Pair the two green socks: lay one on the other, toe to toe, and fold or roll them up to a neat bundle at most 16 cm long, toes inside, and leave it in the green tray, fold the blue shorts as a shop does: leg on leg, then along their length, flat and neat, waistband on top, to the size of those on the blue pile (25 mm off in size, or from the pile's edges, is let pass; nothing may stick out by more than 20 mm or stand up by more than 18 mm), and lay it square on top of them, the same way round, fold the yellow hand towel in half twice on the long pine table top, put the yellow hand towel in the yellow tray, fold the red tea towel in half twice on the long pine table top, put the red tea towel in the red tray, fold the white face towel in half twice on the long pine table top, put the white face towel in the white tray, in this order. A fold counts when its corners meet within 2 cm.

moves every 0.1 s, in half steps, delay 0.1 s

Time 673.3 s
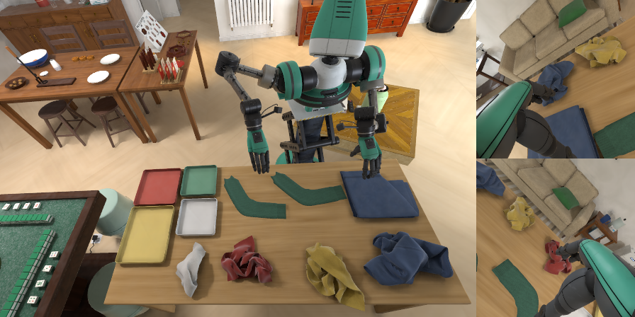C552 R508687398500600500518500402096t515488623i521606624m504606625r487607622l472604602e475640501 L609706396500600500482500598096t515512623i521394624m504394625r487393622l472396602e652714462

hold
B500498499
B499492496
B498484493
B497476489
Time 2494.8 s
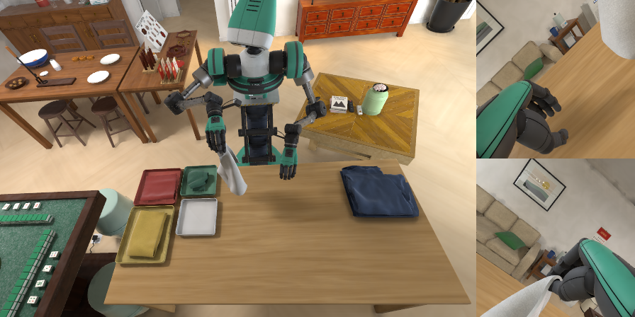C552 R469673402505581441508441420000t515537625i520551626m504549627r488547622l472549610e402685496 L534737411494597476525524594030t515476624i521431625m504431625r488430621l473428609e592726509

hold
hold
hold
hold
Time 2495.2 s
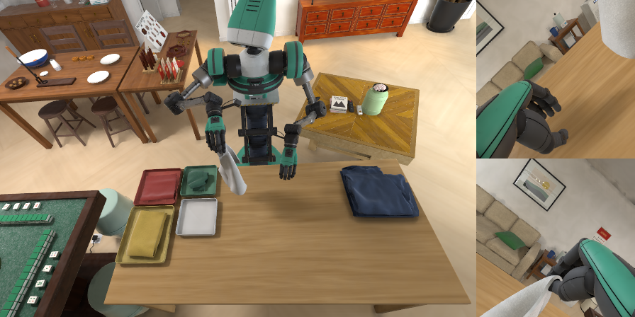C552 R469673402505581441508441420000t515537625i520551626m504549627r488547622l472549610e402685496 L534737411494597476525524594030t515476624i521431625m504431625r488430621l473428609e592726509

hold
hold
hold
hold
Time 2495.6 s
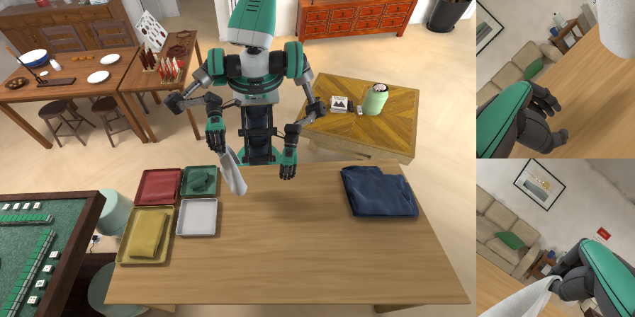C552 R469673402505581441508441420000t515537625i520551626m504549627r488547622l472549610e402685496 L534737411494597476525524594030t515476624i521431625m504431625r488430621l473428609e592726509

hold
hold
hold
hold
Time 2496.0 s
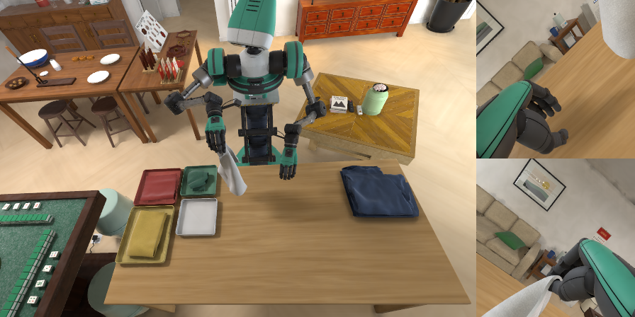C552 R469673402505581441508441420000t515537625i520551626m504549627r488547622l472549610e402685496 L534737411494597476525524594030t515476624i521431625m504431625r488430621l473428609e592726509

hold
hold
hold
hold
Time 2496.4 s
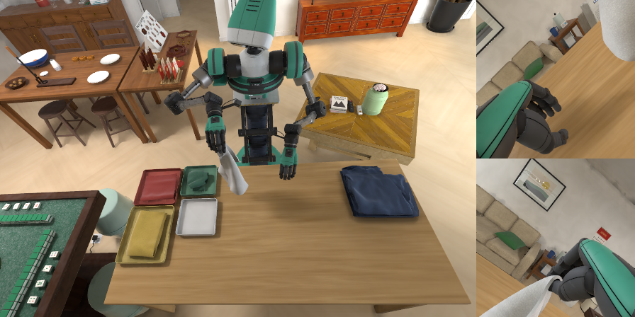C552 R469673402505581441508441420000t515537625i520551626m504549627r488547622l472549610e402685496 L534737411494597476525524594030t515476624i521431625m504431625r488430621l473428609e592726509

hold
hold
hold
hold
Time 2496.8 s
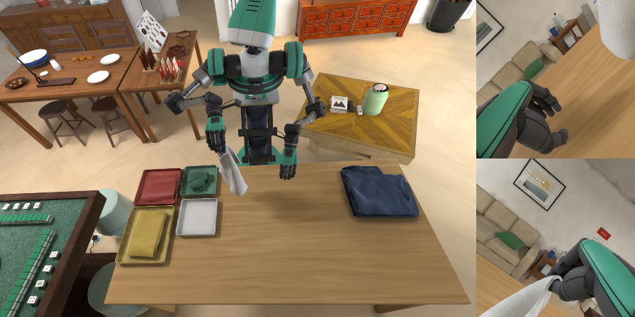C552 R469673402505581441508441420000t515537625i520551626m504549627r488547622l472549610e402685496 L534737411494597476525524594030t515476624i521431625m504431625r488430621l473428609e592726509

hold
hold
hold
hold
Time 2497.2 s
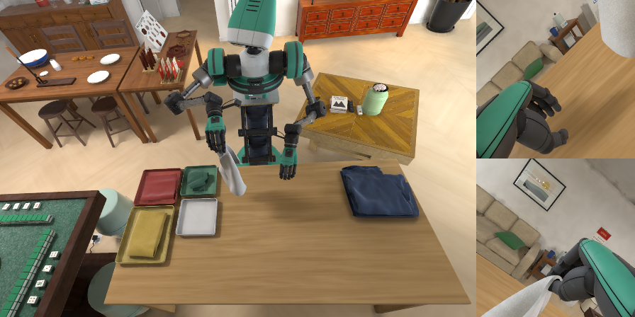C552 R469673402505581441508441420000t515537625i520551626m504549627r488547622l472549610e402685496 L534737411494597476525524594030t515476624i521431625m504431625r488430621l473428609e592726509

hold
hold
hold
hold
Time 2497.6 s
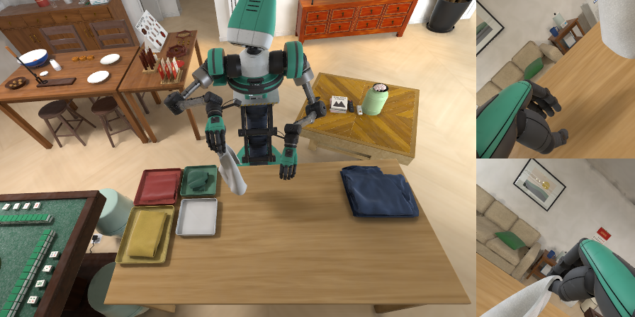C552 R469673402505581441508441420000t515537625i520551626m504549627r488547622l472549610e402685496 L534737411494597476525524594030t515476624i521431625m504431625r488430621l473428609e592726509

hold
hold
hold
hold
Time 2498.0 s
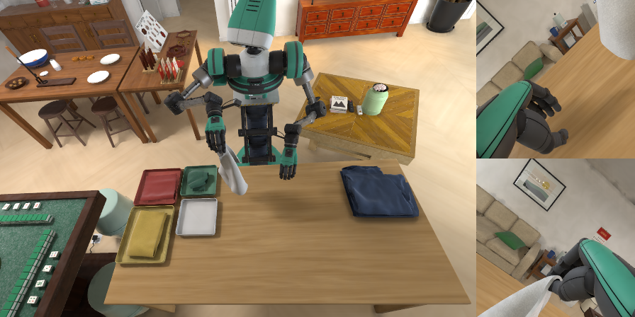C552 R469673402505581441508441420000t515537625i520551626m504549627r488547622l472549610e402685496 L534737411494597476525524594030t515476624i521431625m504431625r488430621l473428609e592726509

hold
hold
hold
hold
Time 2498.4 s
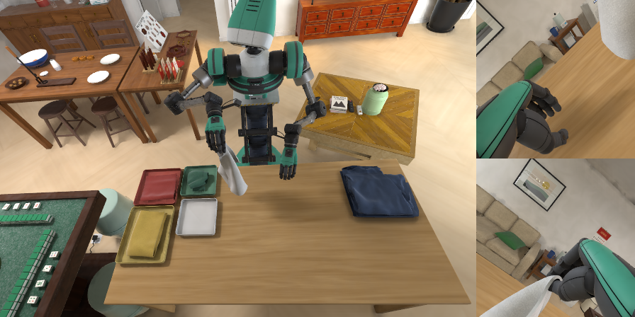C552 R469673402505581441508441420000t515537625i520551626m504549627r488547622l472549610e402685496 L534737411494597476525524594030t515476624i521431625m504431625r488430621l473428609e592726509

hold
hold
hold
hold
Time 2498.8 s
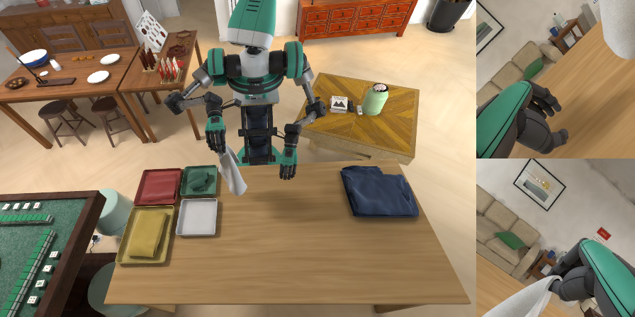C552 R469673402505581441508441420000t515537625i520551626m504549627r488547622l472549610e402685496 L534737411494597476525524594030t515476624i521431625m504431625r488430621l473428609e592726509

hold
hold
hold
hold
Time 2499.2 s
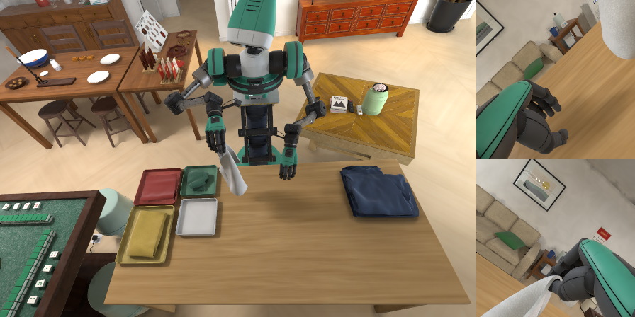C552 R469673402505581441508441420000t515537625i520551626m504549627r488547622l472549610e402685496 L534737411494597476525524594030t515476624i521431625m504431625r488430621l473428609e592726509

hold
hold
hold
hold
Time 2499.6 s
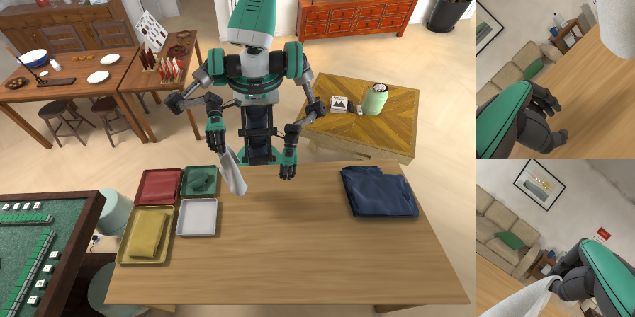C552 R469673402505581441508441420000t515537625i520551626m504549627r488547622l472549610e402685496 L534737411494597476525524594030t515476624i521431625m504431625r488430621l473428609e592726509

hold
hold
hold
hold
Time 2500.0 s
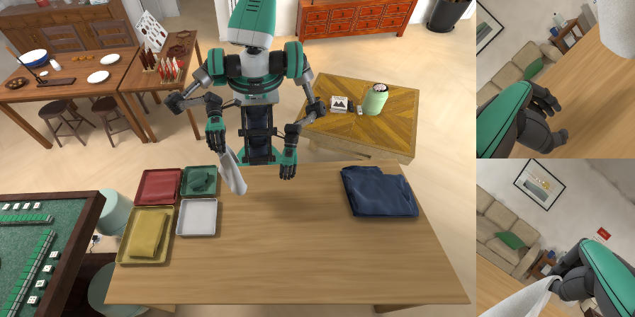C552 R469673402505581441508441420000t515537625i520551626m504549627r488547622l472549610e402685496 L534737411494597476525524594030t515476624i521431625m504431625r488430621l473428609e592726509

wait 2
Lt500501500i500499500m500498500r500499500l500498500
R503500501 L501498502498502501500t500507500i500493500m500493500r500493500l500493500
R504500500 L500498506494502502500t500512500i500488500m500487500r500488500l500488500
R508500499500498500500 L500498513491506505500t500514500i500487500m500487500r500487500l500487500
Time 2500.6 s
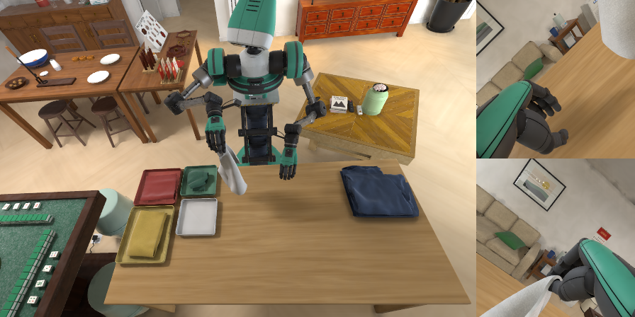C552 R469673402505581441508441420000t515537625i520551626m504549627r488547622l472549610e402685496 L534737411493597476525525594033t515477624i521429625m504429625r488428621l473426609e592726509

R513498500500496500500 L500496517488508507500r500491500
R517498500500496500500 L500496522482510509500
R519498499500496500500 L499498526478512510500
R521498499500496500500 L500498528478514510500
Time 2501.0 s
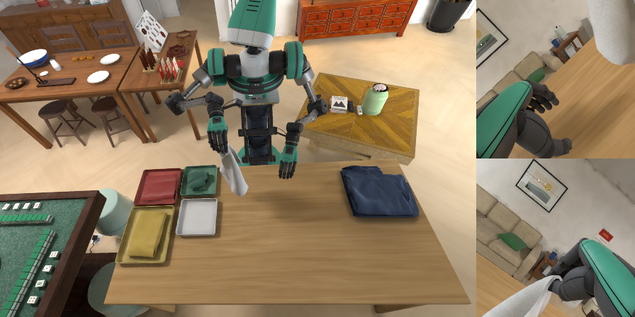C552 R472673402507581441509441420000t515537625i520551626m504549627r488547622l472549610e403685495 L534736414488594467528535589059t515490624i521416625m504416625r488416621l472413609e596727515

R521498499500494500500 L499496526478516510500
R520500497500494500500 L499496526477514513500
R520500497 L499498526477514513500
R521500499500496500500 L499496526479514512500
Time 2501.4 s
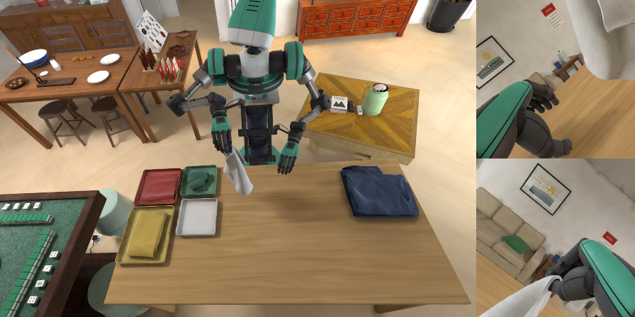C552 R476673401509581442512441420000t515537625i520551626m504549627r488547622l472549610e405685493 L533735419476586454534551579060t515491624i521416625m504416625r488415621l473413609e603728526

R521500499500494500500 L502494527478514510500
R521500499 L500496528478514510500
R521500499500496500500 L501498525479514512500
R521500499500494500500 L500498523479514512500
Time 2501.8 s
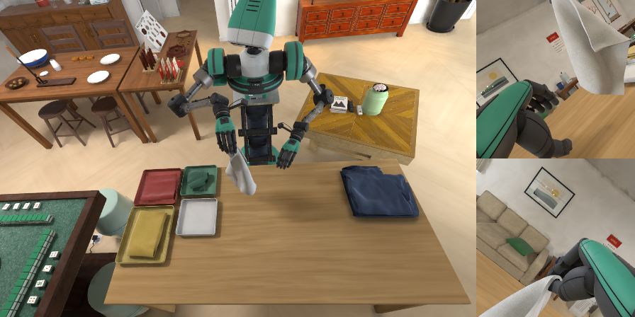C552 R481673401511581442515441421000t515537625i520551626m504549627r488547622l472549610e407686491 L533734425464575444537566565060t515491624i521416625m504416625r488415621l473413609e609725535

R521498499 L500500523478514510500
R518498497499496498500 L500500522480512510500
R515498499 L498498518484510508500
R509498501500498500500 L499498513489508506500
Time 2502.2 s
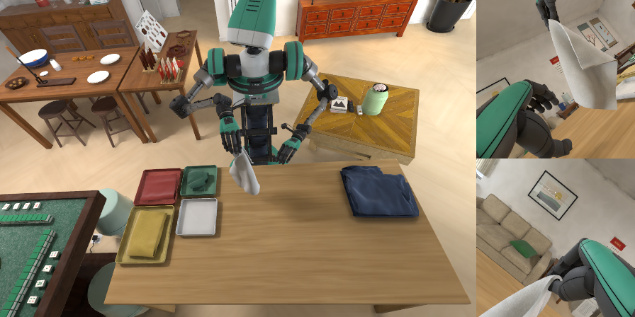C552 R485673400513581442517441421000t515537625i520551626m504549627r488547622l472549610e410686490 L533733429453562437537578551060t515491624i521416625m504416625r488415621l473413609e614721539

R504498500500498500500 L498498507495506504500
L499500503
L500500500498500501500
hold
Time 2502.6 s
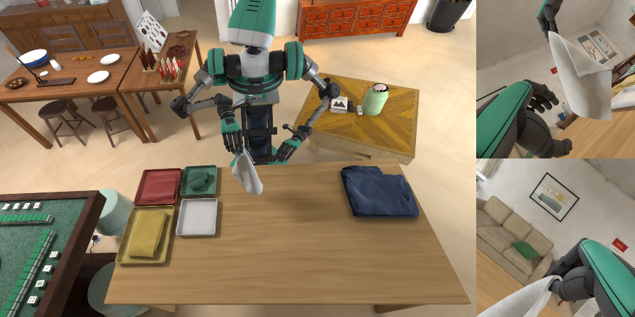C552 R486673400514581443518441421000t515537625i520551626m504549627r488547622l472549610e410686489 L532733431449558436536582545060t515491624i521416625m504416625r488415621l473413609e616719539

R501500502
hold
hold
hold
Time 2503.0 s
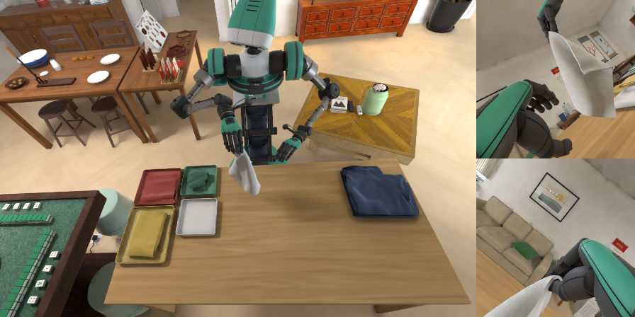C552 R487673400514581443518441421000t515537625i520551626m504549627r488547622l472549610e410686489 L532733431449557436536582544060t515491624i521416625m504416625r488415621l473413609e616719539

hold
hold
hold
hold
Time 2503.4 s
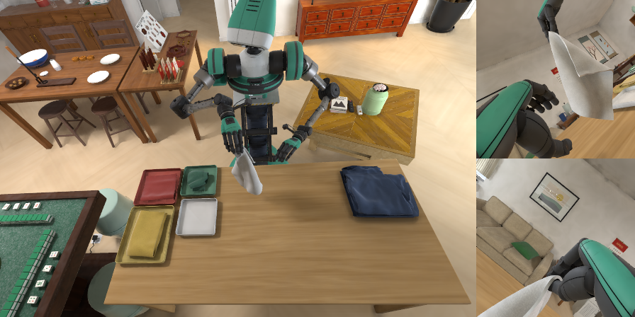C552 R487674400514581443518441421000t515537625i520551626m504549627r488547622l472549610e410686489 L532733431449557436536582544060t515491624i521416625m504416625r488415621l473413609e616719539

hold
hold
hold
hold
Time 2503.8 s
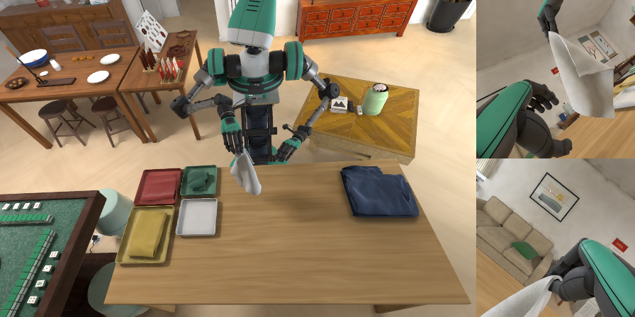C552 R487673400514581443518441421000t515537625i520551626m504549627r488547622l472549610e410686489 L532733431449557436536582544060t515491624i521416625m504416625r488415621l473413609e616719539

hold
hold
hold
hold
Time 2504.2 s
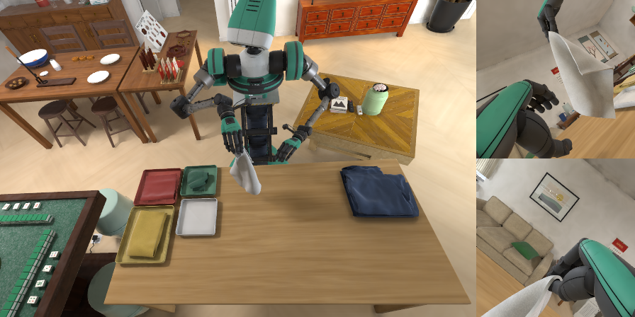C552 R487673400514581443518441421000t515537625i520551626m504549627r488547622l472549610e410686489 L532733431449557436536582544060t515491624i521416625m504416625r488415621l473413609e616719539

hold
hold
hold
hold
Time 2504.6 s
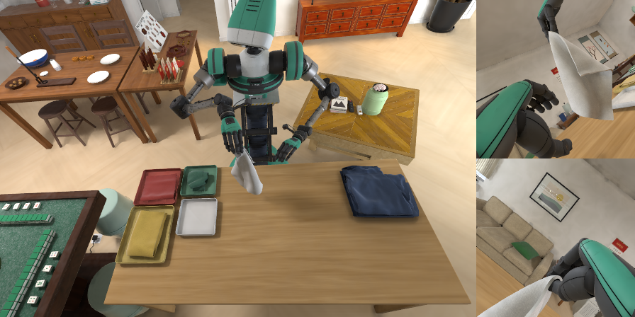C552 R487673400514581443518441421000t515537625i520551626m504549627r488547622l472549610e410686489 L532733431449557436536582544060t515491624i521416625m504416625r488415621l473413609e616719539

hold
hold
hold
hold
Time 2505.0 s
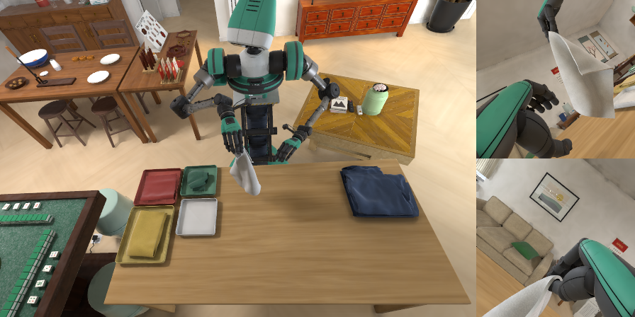C552 R487673400514581443518441421000t515537625i520551626m504549627r488547622l472549610e410686489 L532733431449557436536582544060t515491624i521416625m504416625r488415621l473413609e616719539

hold
hold
hold
hold
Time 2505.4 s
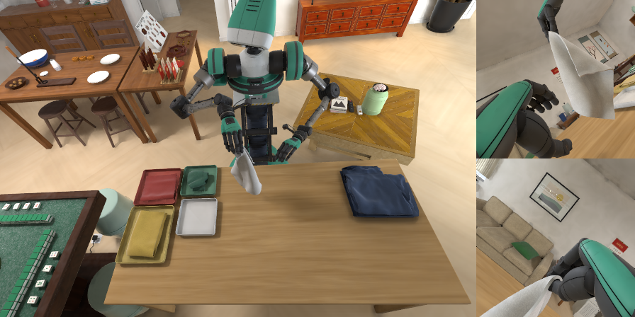C552 R487673400514581443518441421000t515537625i520551626m504549627r488547622l472549610e410686489 L532733431449557436536582544060t515491624i521416625m504416625r488415621l473413609e616719539

hold
hold
hold
hold
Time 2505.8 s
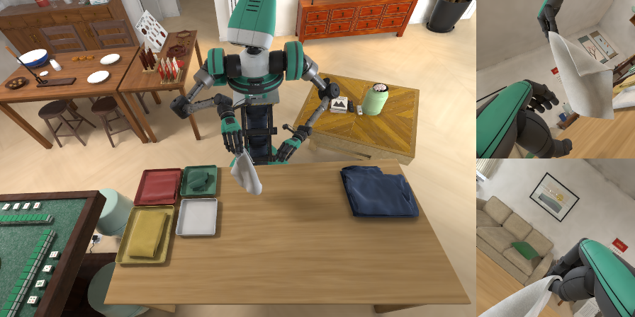C552 R487673400514581443518441421000t515537625i520551626m504549627r488547622l472549610e410686489 L532733431449557436536582544060t515491624i521416625m504416625r488415621l473413609e616719539

hold
hold
hold
hold
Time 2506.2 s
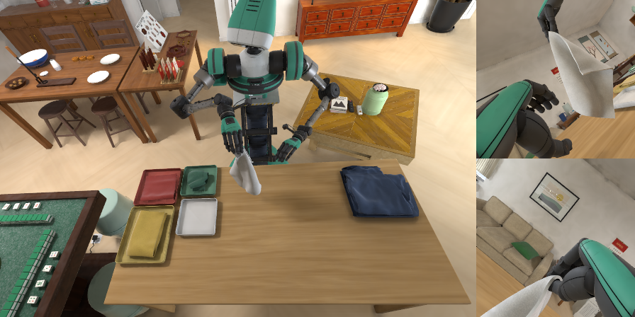C552 R487673400514581443518441421000t515537625i520551626m504549627r488547622l472549610e410686489 L532733431449557436536582544060t515491624i521416625m504416625r488415621l473413609e616719539

hold
hold
hold
hold
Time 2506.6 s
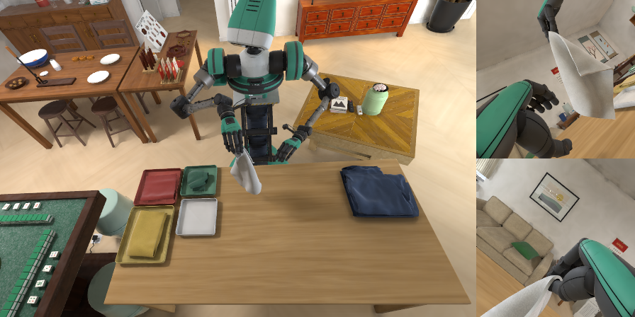C552 R487673400514581443518441421000t515537625i520551626m504549627r488547622l472549610e410686489 L532733431449557436536582544060t515491624i521416625m504416625r488415621l473413609e616719539

hold
hold
hold
hold
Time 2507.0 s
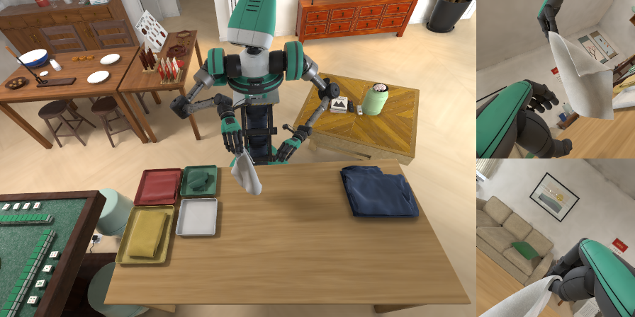C552 R487673400514581443518441421000t515537625i520551626m504549627r488547622l472549610e410686489 L532733431449557436536582544060t515491624i521416625m504416625r488415621l473413609e616719539

hold
hold
hold
hold
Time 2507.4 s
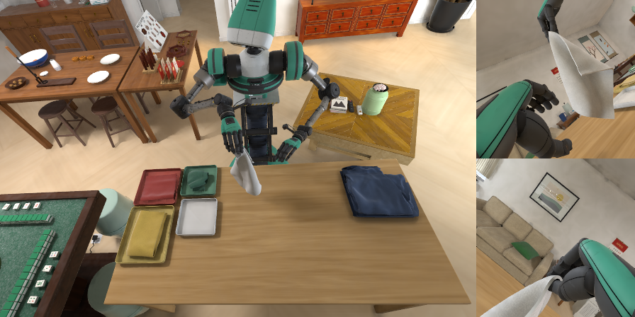C552 R487673400514581443518441421000t515537625i520551626m504549627r488547622l472549610e410686489 L532733431449557436536582544060t515491624i521416625m504416625r488415621l473413609e616719539

hold
hold
hold
hold
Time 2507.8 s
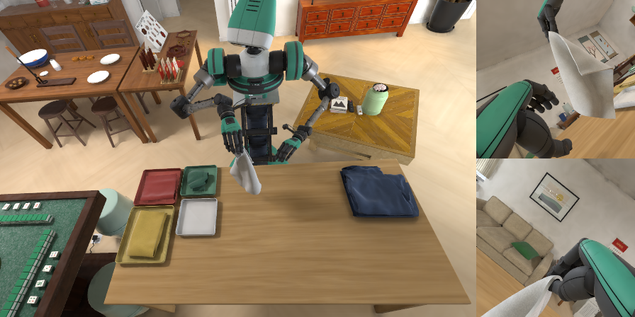C552 R487673400514581443518441421000t515537625i520551626m504549627r488547622l472549610e410686489 L532733431449557436536582544060t515491624i521416625m504416625r488415621l473413609e616719539

hold
hold
hold
hold
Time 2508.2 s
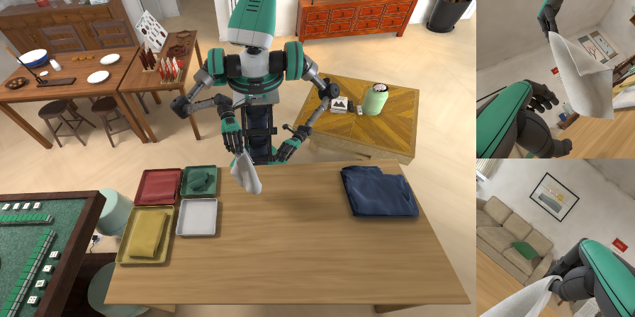C552 R487673400514581443518441421000t515537625i520551626m504549627r488547622l472549610e410686489 L532733431449557436536582544060t515491624i521416625m504416625r488415621l473413609e616719539

hold
hold
hold
hold
